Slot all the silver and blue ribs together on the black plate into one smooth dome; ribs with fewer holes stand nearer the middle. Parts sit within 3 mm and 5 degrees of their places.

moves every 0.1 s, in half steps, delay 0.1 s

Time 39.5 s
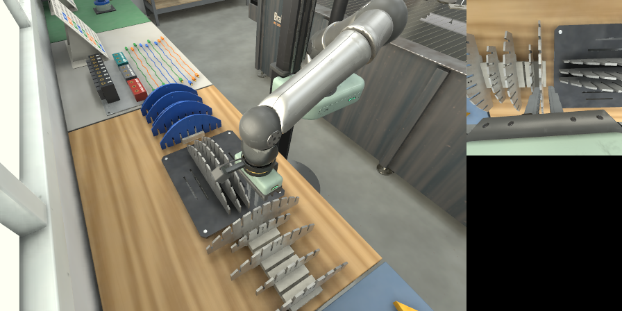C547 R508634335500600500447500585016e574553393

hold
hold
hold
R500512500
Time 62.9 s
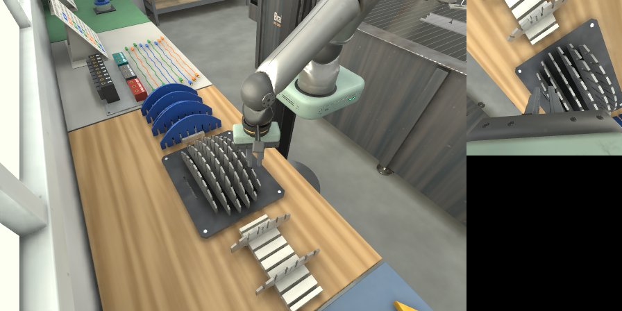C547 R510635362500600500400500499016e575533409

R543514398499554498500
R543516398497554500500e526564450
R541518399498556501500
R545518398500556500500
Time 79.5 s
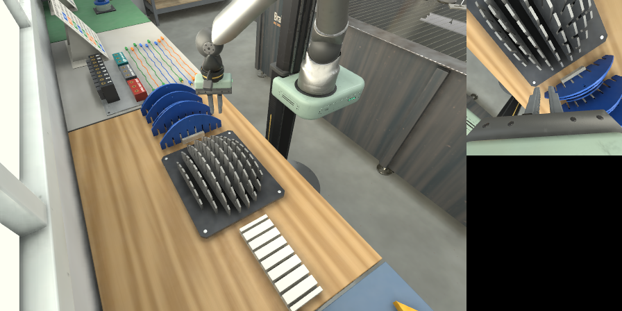C547 R478634426500600500400500505016e554523428

R418500599500550500500e428532497
R419500600500550500500e423536504
R419500600500552500500e421538508
R418500599501552502500e418542513
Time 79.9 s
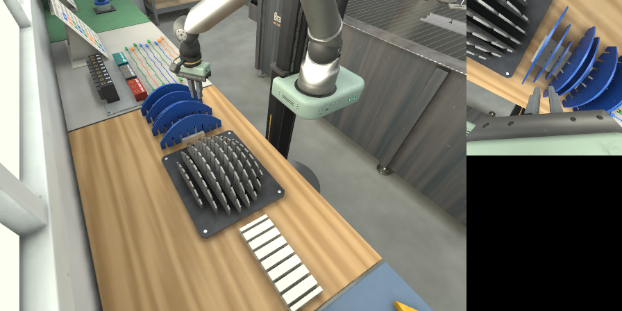C547 R459633448501600500410501543016e538530427

R418502601501550502500e417546522
R421500599498548501500e417550532
R421500596498548501500
R431500583500542500500
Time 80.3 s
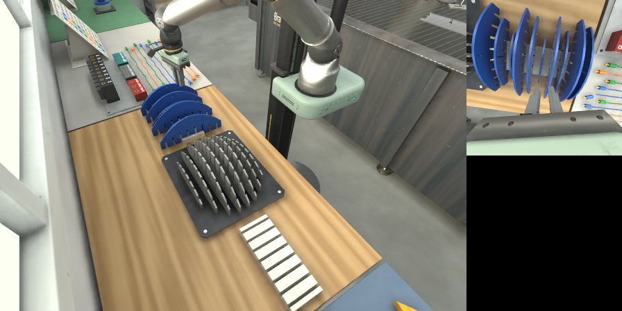C547 R441633470500600500433500574016e519540432

R453502559500530500500
R474500534501518502500
R489500515501508502500
hold
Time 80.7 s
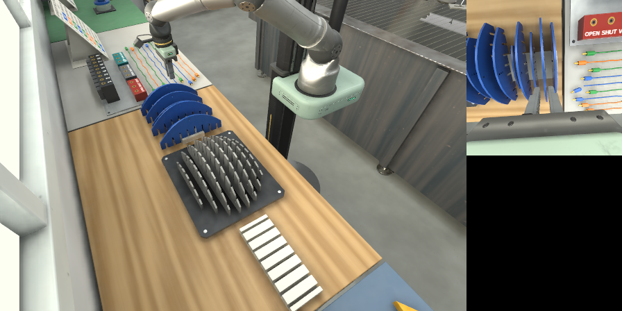C547 R432634482500600500449500586016e507548440

hold
hold
R489508493
R480518488
R474538485
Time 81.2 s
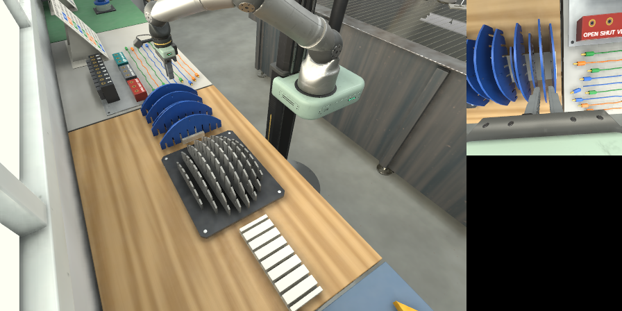C547 R430634481500600500449500586016e506549440

R473552483e476540493
R483550488e481534492
R495536497e489520496
R501518502
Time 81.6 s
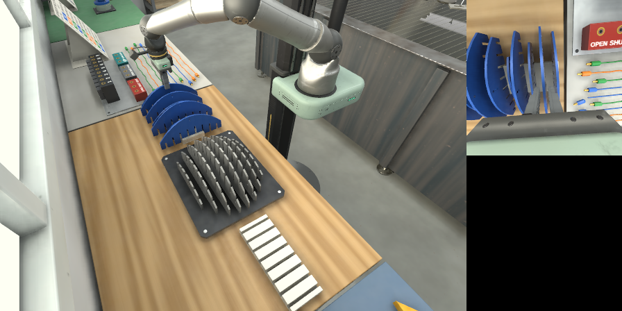C547 R425644478500600500449500586016e502557439

R500508500500500500485
hold
hold
hold
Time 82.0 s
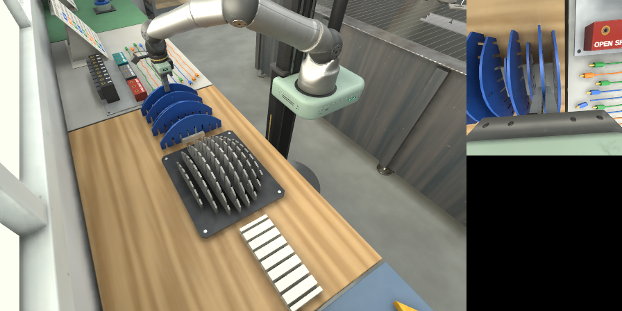C547 R425647478500600500449500586004e501558439

R500498500
R500486500
R500470500
R500442500
R500416500
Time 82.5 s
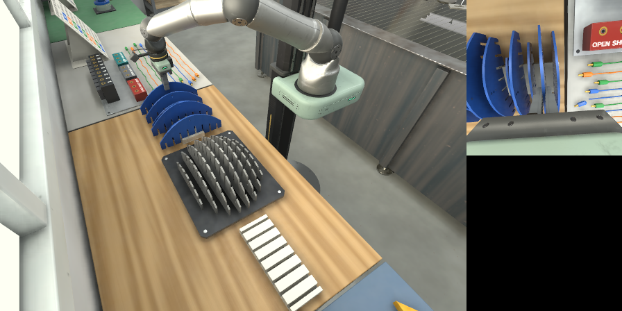C547 R425644478500600500449500586005e502557439

R502396499
R505388493e528460503
R516404472
R530430445
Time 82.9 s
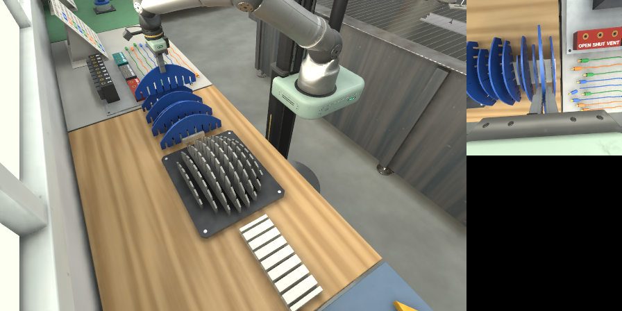C547 R426622478500600500450500586005e507548440

R545460419
R555484403e569468446
R560496396e572474443
R560496394e572476449
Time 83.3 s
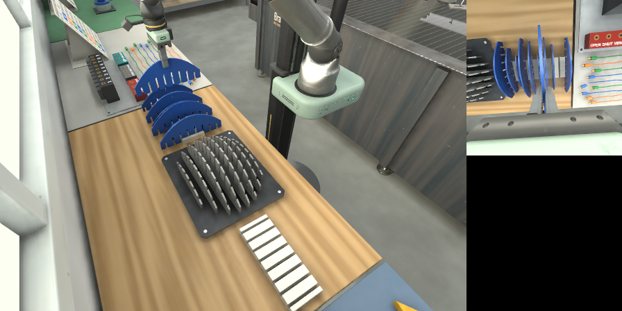C547 R435612461500600500450500586005e520540432

R559496395e571480454
R560498396e571484460
R560496396e569486464
R560496396e567490468
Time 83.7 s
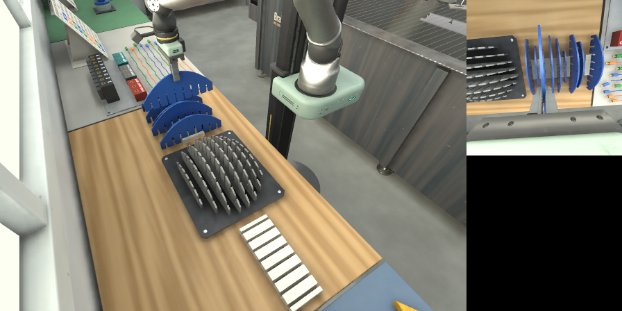C547 R449612437500600500450500586005e536535421

R558496395e564494471
R558496395e562496472
R558496395e559498474
R560496396e555504475
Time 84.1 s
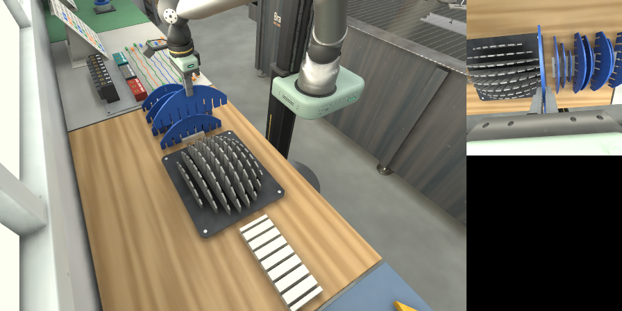C547 R463611414500600500450500586005e551533414

R560496396e553506477
R560498396e548510476
R555504400e542514476
R548510411e533516478
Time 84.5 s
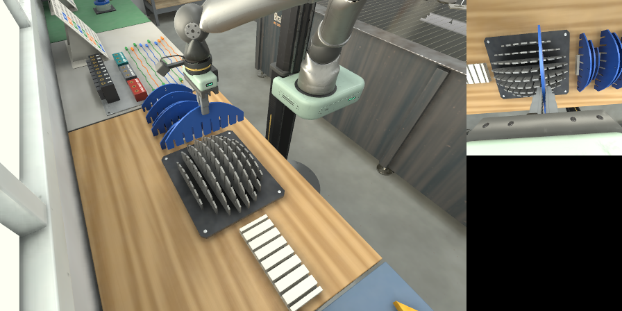C547 R476611391500600500450500586005e563535409

R534520441
R517526473
R505516491
hold
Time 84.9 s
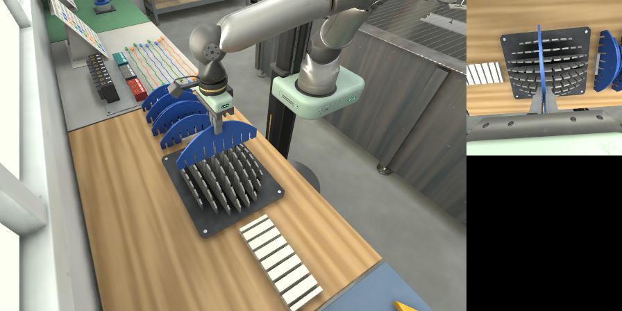C547 R484615377500600500450500586005e568538405

hold
R498498501
hold
hold
R498506501
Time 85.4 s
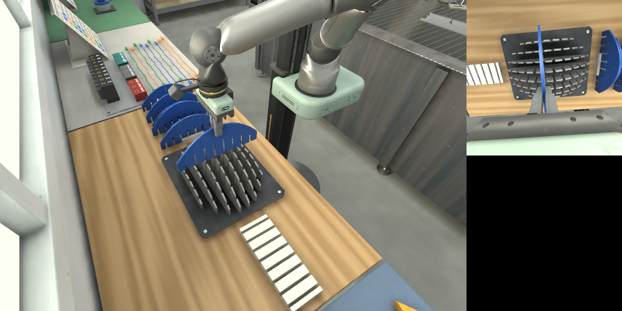C547 R484616377500600500450500586005e568538405

R498512504
R500512503
R500510500
R500516500
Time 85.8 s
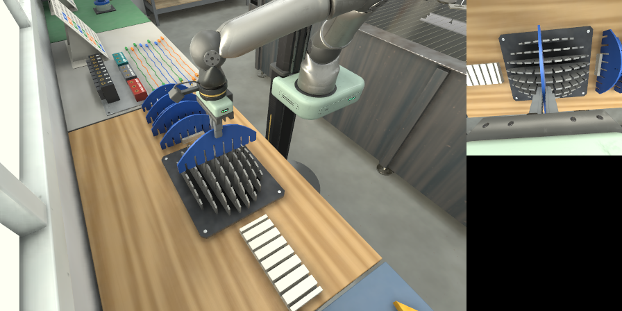C547 R484618377500600500449500586005e568539404

R498520501
R500522500
R500522500
R500522500
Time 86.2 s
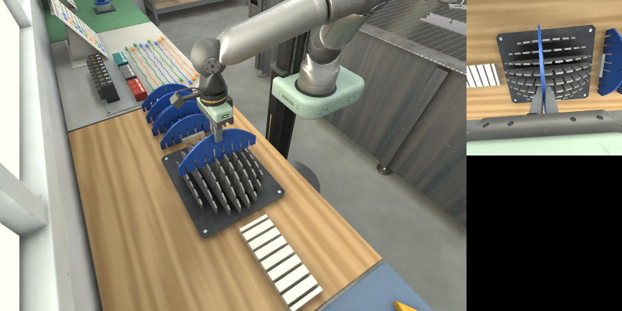C547 R484623377500600500450500586005e567540403

R501522502
R500522500
R500520500e500512490
R500522500
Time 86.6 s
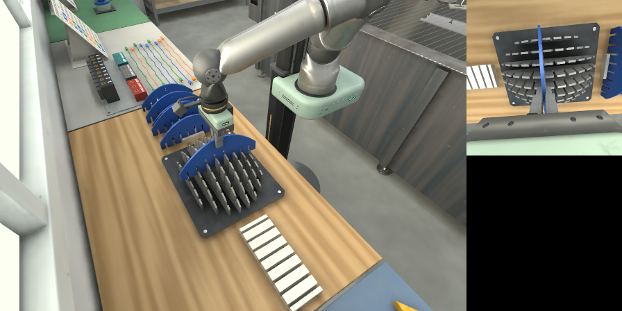C547 R484628377500600500449500586005e566542402

R500522500
R500522500
R501522502
R501522502
